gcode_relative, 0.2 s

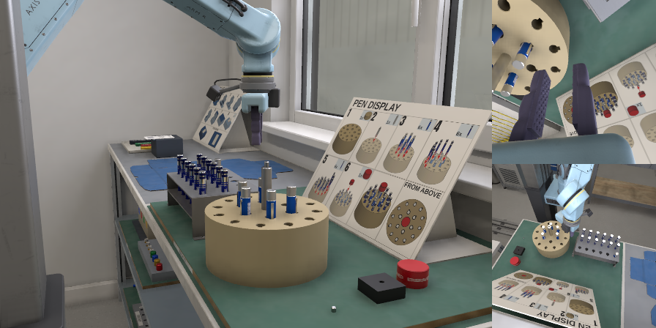R 222 -512 217, -1 0 -100, 88 -47 -1, 24. Camera -627 -163 350, 92 -35 -20, -36 -93 0

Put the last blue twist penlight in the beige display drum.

G91 G1 X38.3 Y1.3 Z-1.2 A-0.1 B-0.4 C3.8 S24.0
